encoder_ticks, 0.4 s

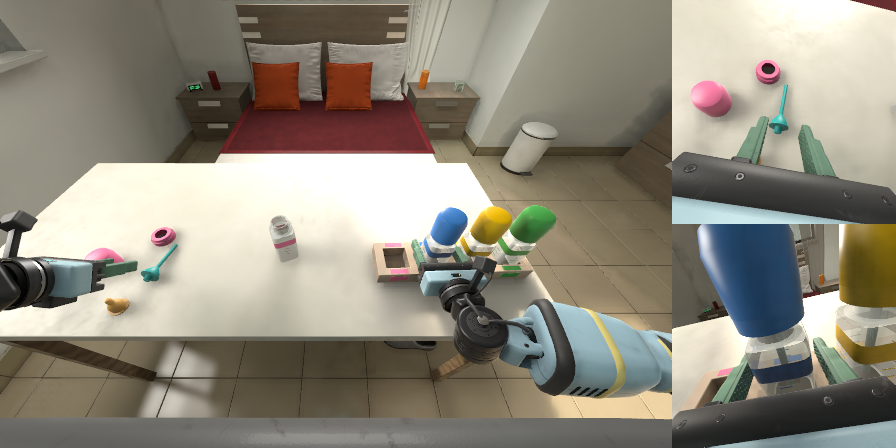R joints 77 56 -92 126 -35 -72 -78, 524 -224 62, 98 3 -17, 3 -100 0, 72. L joints 85 99 -75 132 51 -41 48, 445 427 103, 65 -6 -76, -9 -100 0, 40. Torso joints 383. Base. Head 0 49. Camera 201 0 503, 66 0 -75, 0 -100 0
2922,2680,1006,3480,1648,1225,1155,72,3016,3173,1197,3555,2625,1584,2594,40,383,0,0,2048,2049,2601

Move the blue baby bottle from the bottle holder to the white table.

2923,2680,1007,3480,1649,1226,1155,40,3016,3175,1199,3556,2629,1583,2592,40,383,0,0,2048,2049,2601
